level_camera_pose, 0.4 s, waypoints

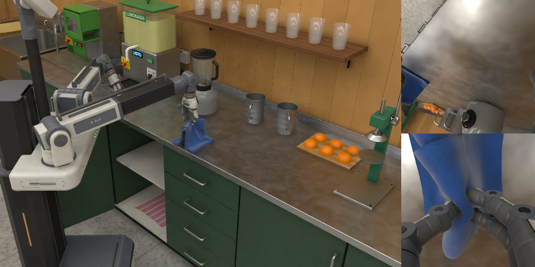R -44 1053 2005, 1 100 4, -74 -2 68, 5, tips 0 -15 146, 12 6 147, -12 7 147. L -432 1071 2345, 52 79 -32, 8 33 94, 126, tips 0 75 146, 12 -74 147, -12 -74 147. Camera 2073, 0 49 87, 100 -1 0
R489763751501600504426498568005t500500500i500500500m500500500 L392768836552579468508533594126t500500500i500500500m500500500

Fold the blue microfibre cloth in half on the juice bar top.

R472747753500600501409499540000t500524487i500481490m500483492
